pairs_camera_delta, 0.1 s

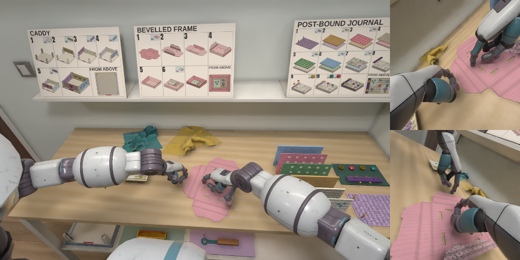R 105 273 976, 1 73 68, -60 -54 59, 0, tips 44 96 117, 40 138 148, 7 50 80. L -93 251 992, -2 84 54, -43 48 -77, 0, tips 45 -96 117, 39 -136 149, 8 -50 80. Base. Camera 1653, -5 -76 -65

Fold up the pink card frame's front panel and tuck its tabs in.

R: position x=+1 y=+16 z=+9 rotation rx=-1.1 ry=+0.6 rz=-0.6 thumb thumb_x=+0 thumb_y=+0 thumb_z=+0 index index_x=+0 index_y=-3 index_z=+1 middle middle_x=+0 middle_y=+0 middle_z=+0 | L: position x=+11 y=+9 z=+1 rotation rx=-1.0 ry=+0.2 rz=+0.6 thumb thumb_x=+0 thumb_y=+0 thumb_z=+0 index index_x=+1 index_y=+1 index_z=+0 middle middle_x=+0 middle_y=+0 middle_z=+0 | base forward=+0 left=+0 turn_left=+0.0
